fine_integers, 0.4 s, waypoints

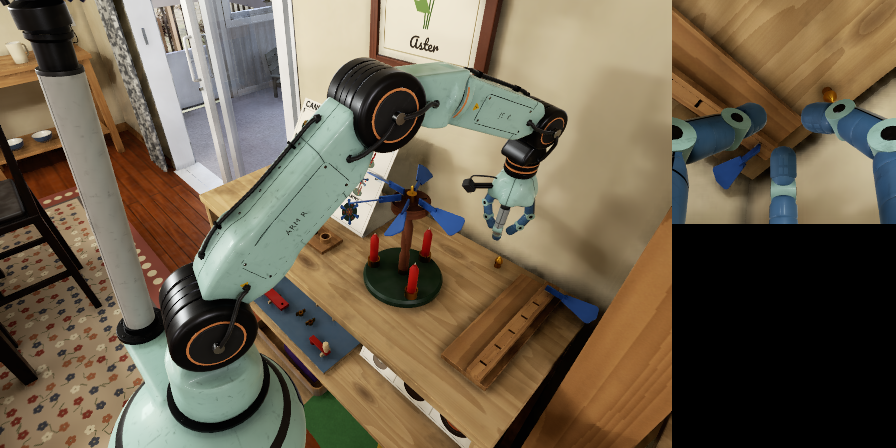R 584 -145 191, 4 4 -100, 97 25 5, 27, tips 0 -21 147, 18 11 146, -19 10 147. Base. Camera -120 -402 735, 52 59 -62, 74 -68 -2
58440,-14536,19064,19111,24790,847,2659,0,-2127,14653,1840,1062,14648,-1872,1029,14672,0,0,0

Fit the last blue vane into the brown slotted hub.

61880,-21910,13073,26253,16775,1046,2599,0,-2136,14652,1850,1064,14644,-1878,1038,14667,8,-7,2
